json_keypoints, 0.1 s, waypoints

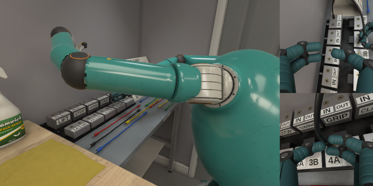R 577 159 931, 70 33 -64, 19 -94 -28, 1, tips 0 -10 130, 12 11 131, -12 6 130. L 653 269 1097, 41 -59 -70, -91 -31 -27, 16, tips 0 17 130, 12 -16 131, -12 -16 131. Base. Camera -106 659 1262, 65 -69 -33, -72 -69 3
{"right": {"points": [493.5, 119.9, 1007.8, 575.2, 169.1, 934.3, 579.2, 149.2, 928.4], "thumb": [0.0, -9.7, 129.6], "index": [11.5, 11.2, 131.3], "middle": [-11.5, 5.8, 130.0]}, "left": {"points": [604.3, 339.9, 1180.4, 636.6, 263.5, 1091.8, 669.3, 274.7, 1101.3], "thumb": [0.0, 16.9, 129.6], "index": [11.5, -16.2, 130.8], "middle": [-11.5, -16.0, 130.8]}, "base": [0.0, 0.0, 0.000]}

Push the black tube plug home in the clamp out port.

{"right": {"points": [493.9, 120.2, 993.4, 575.6, 169.2, 919.8, 579.4, 150.4, 914.1], "thumb": [0.0, 1.3, 121.6], "index": [11.5, -7.8, 116.3], "middle": [-11.5, 9.3, 133.4]}, "left": {"points": [604.8, 340.1, 1180.3, 636.6, 263.3, 1091.9, 669.5, 274.8, 1101.0], "thumb": [0.0, 17.6, 129.9], "index": [11.5, -16.3, 130.8], "middle": [-11.5, -16.3, 130.6]}, "base": [-0.1, 0.1, 0.000]}
